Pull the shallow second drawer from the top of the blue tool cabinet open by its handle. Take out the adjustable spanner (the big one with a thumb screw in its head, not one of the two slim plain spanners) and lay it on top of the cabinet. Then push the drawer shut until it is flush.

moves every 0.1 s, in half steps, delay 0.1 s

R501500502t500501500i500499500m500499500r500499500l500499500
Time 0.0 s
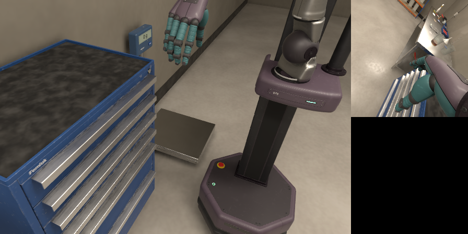C538 R512565396500600500460500408096t515488623i521606624m504606625r487607622l472604602e600497456

R498508501504496502500t500511501i500488501m500488500r500488500l500491505
R493524500514490505500t500512501i500486501l500492504
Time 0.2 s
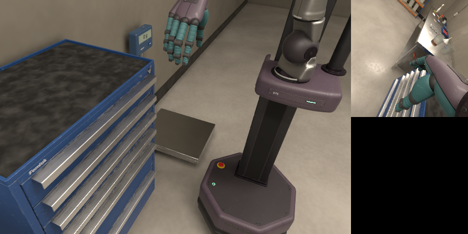C538 R512565396500600500460500408096t515489623i521604625m504605625r487606622l472603603e600497456

R484540499521484509500t500514501i500487500m500488500r500489500
R479554498528478512500t500513500i500488500m500488500r500488500l501489503
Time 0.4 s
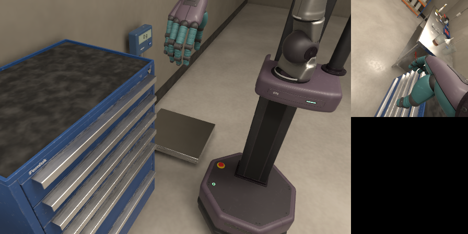C538 R511567396498600504463503407080t515499624i521593625m504595625r487596622l472596607e599497455

R474562499532474514500t500512500i500488500m500488500r500488500l500487502
R473566500535472514500t500510500i500495500m500488500r500488500l500495501
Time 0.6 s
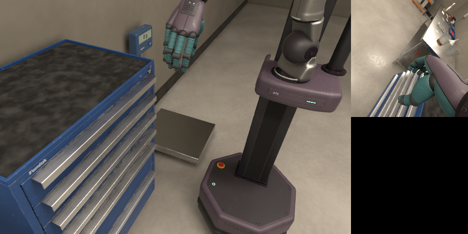C538 R509572396495599512468510406065t515507624i521586625m504588625r488588622l473588609e596498454

R472568498538472515500t500504500i500495500m500495500r500495500l500499499
R473570500538472515500t500503500m500496500r500496500l500498499
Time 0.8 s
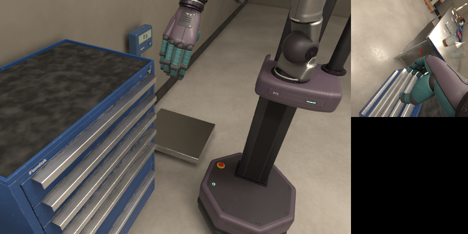C538 R506577397490597522476519405054t515513624i521582625m504581625r488581622l473584610e592499452

R473570500536472516500t500503500i500496500m500499500
R473570500536472516500t501514498i500492499m500495499
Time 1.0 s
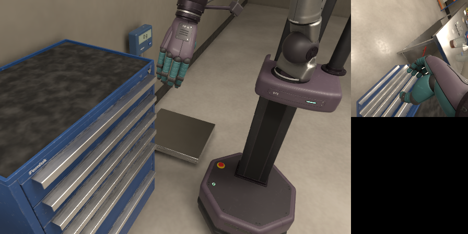C538 R503583397484594531482528406051t515514624i521579625m504580625r488580622l473582609e588500449

R476570500536472516500t500504500i500497500m500498500
R474572499536472516500t500497500i500502500m500501500
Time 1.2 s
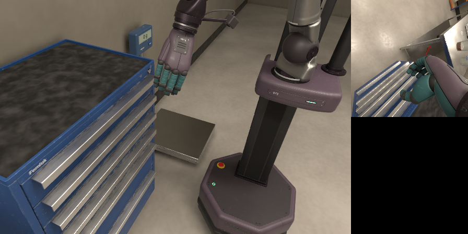C538 R501589397477589539488537408040t516521624i521575625m504577625r488579622l473581609e584501446

R477572499536472516500
R477574499536472516500m500501500
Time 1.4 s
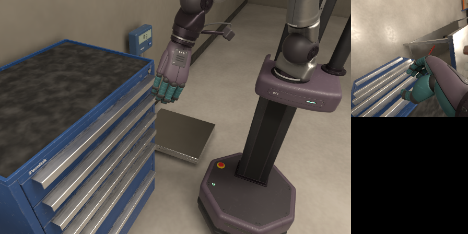C538 R498595397470583546494547412045t515518624i521577625m504578625r488579622l473581609e581503443

R477574502538472515500
R476572500538470515500
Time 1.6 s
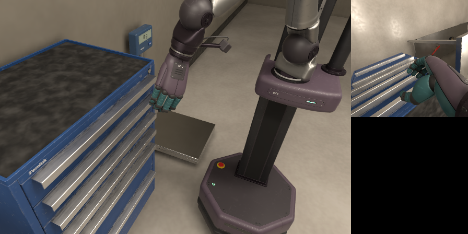C538 R496601397462577552498556417049t515515624i521578625m504579625r488579622l473581609e578505439

R474572502538470515500
R474572502536470516500
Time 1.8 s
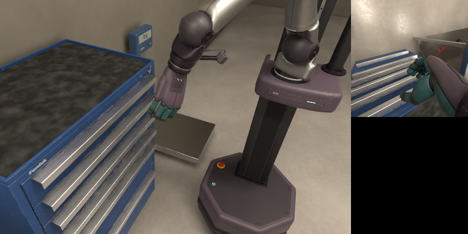C538 R493607397455569557503565424049t515515624i521578625m504579625r488579622l473581609e576508434

R475572503536472516500
R477572502536472516500
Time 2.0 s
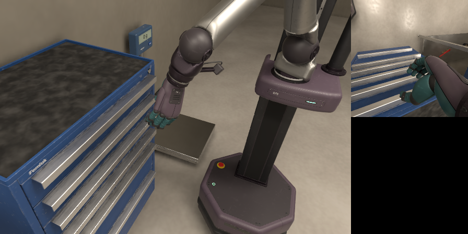C538 R491611398449563559505571429049t515515624i521578625m504579625r488579622l473581609e573511429

R477572502536472516500
R475574503536472516500
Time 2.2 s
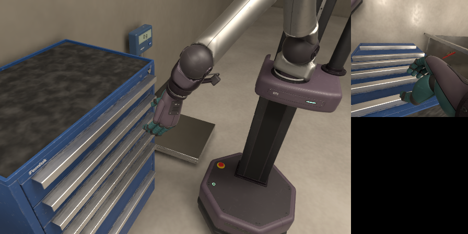C538 R488618398440552561508580440049t515515624i521578625m504579625r488579622l473581609e572514424

R474576504536470516500
R474576504538470515500
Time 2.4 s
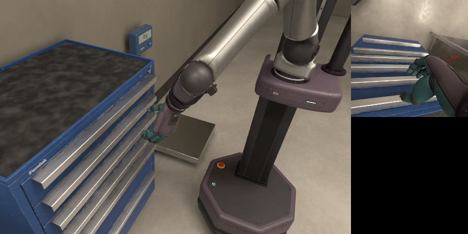C538 R486624398433543561509586450049t515515624i521578625m504579625r488579622l473581609e570518418

R474574504538470515500
R475572506536472516500
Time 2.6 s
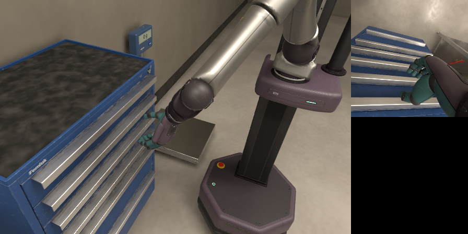C538 R483630398427533559509591460049t515515624i521578625m504579625r488579622l473581609e570524411

R474572509536472516500
R474572509536472516500
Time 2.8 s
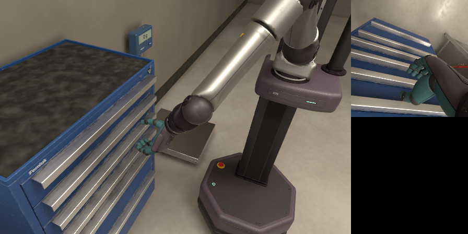C538 R481635399422526557508594468049t515515624i521578625m504579625r488579622l473581609e569530405

R476568508535472514500
R476564505531474512500
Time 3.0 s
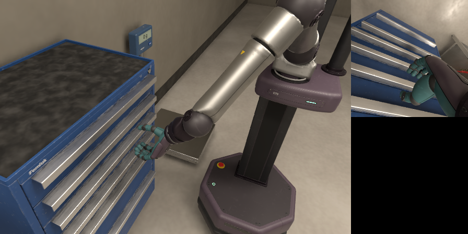C538 R478642399416514552505598482049t515515624i521578625m504579625r488579622l473581609e570537398

R481554504527478510500
R484542504521482509500
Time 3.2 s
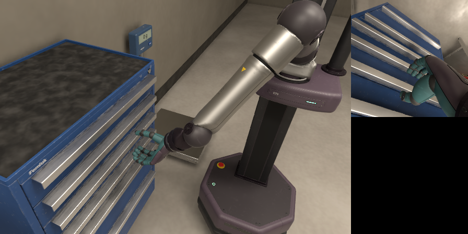C538 R476647399412507547503600491049t515515624i521578625m504579625r488579622l473581609e571544392

R488528504515488507500
R494516502508492504500
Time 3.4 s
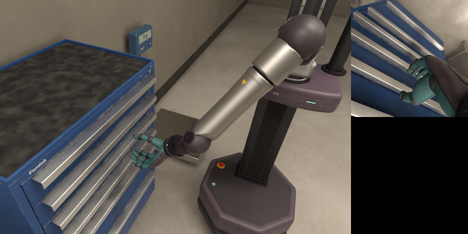C538 R474650399410502543501600497049t515515624i521578625m504579625r488579622l473581609e572551388

hold
hold
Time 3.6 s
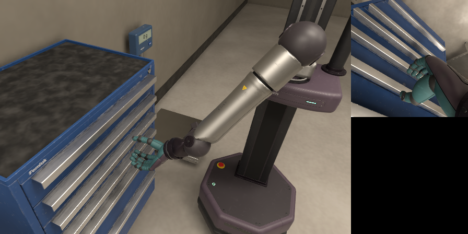C538 R474651399409500541500600499049t515515624i521578625m504579625r488579622l473581609e573554387

hold
R501498502
hold
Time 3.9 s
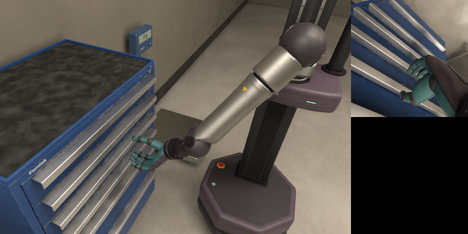C538 R474652399408500540500600500049t515515624i521578625m504579625r488579622l473581609e573554386

R502498503
hold
R501498504
hold
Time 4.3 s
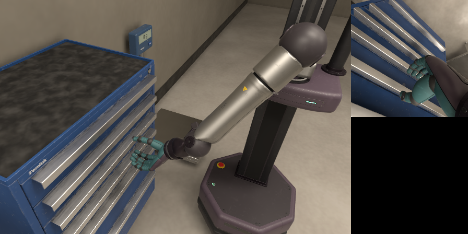C538 R474652400408500540500600500049t515515624i521578625m504579625r488579622l473581609e573554386

hold
R495498504
R475500513
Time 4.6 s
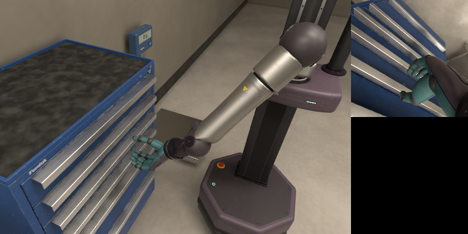C538 R474651400408500540500600500049t515515624i521578625m504579625r488579622l473581609e573554386

R450500523
R436500531
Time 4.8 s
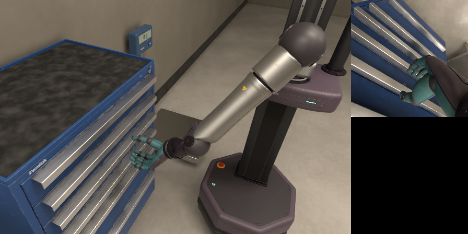C538 R473651400408500540500600500049t515515624i521578625m504579625r488579622l473581609e572554387

R432500532
R437500528
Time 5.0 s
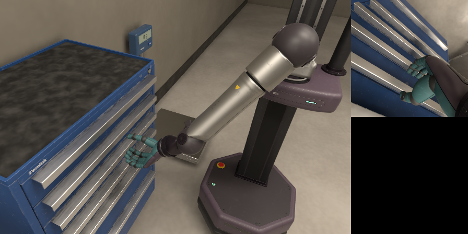C538 R468652403409500541500600500049t515515624i521578625m504579625r488579622l473581609e568556388

R443498527500500500500
R449498525
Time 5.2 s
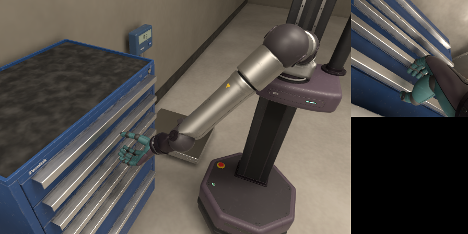C538 R462652405409500541500600500049t515515624i521578625m504579625r488579622l473581609e564557390

R456500522
R473500514
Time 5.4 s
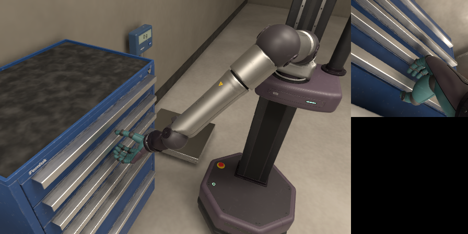C538 R457652407409500541500600500049t515515624i521578625m504579625r488579622l473581609e561558393

R486500508
hold
